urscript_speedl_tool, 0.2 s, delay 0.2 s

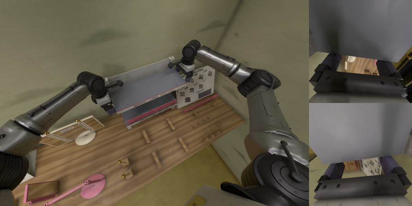R 180 474 506, -5 100 -2, -45 -1 89, 94. L -243 479 294, 5 100 3, 45 1 -89, 94. Head -35 58. Camera 839, 0 85 53, 100 0 0

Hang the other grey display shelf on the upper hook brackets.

speedl(in_tool([0.001, 0.011, 0.021, 0.00, 0.00, 0.00]), a=5) # right
rq_move(0) # right
speedl(in_tool([0.000, -0.006, 0.017, 0.01, 0.00, -0.02]), a=5) # left
rq_move(0) # left
set_head([0.00, 0.00])
